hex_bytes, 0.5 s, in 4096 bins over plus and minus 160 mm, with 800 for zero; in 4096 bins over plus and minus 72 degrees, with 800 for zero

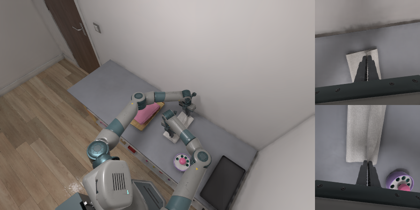R 92 1211 533, 13 99 -10, 76 -16 -63, 4. L 241 1211 720, 19 98 -2, 75 -16 -64, 4. Base. Camera 1283, -1 83 56, 100 1 0

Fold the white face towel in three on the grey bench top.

7F16BA8F9796805802FC67D66909107937F97FBFBB800800800
